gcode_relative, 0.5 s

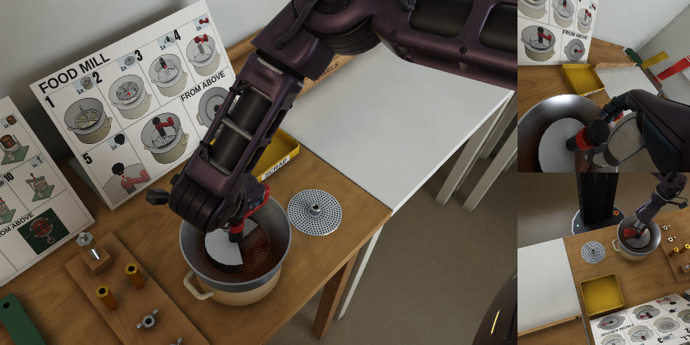R 464 -42 205, 0 0 -100, 31 -95 0, 47, tips 13 10 105, 20 69 106, 5 69 106, -8 33 55, -18 33 50. Base. Camera 189 223 804, 39 -47 -79, -77 -64 0

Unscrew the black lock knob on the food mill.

G91 G1 X1.4 Y-0.3 Z-0.5 A0.0 B0.0 C0.0 S46.7
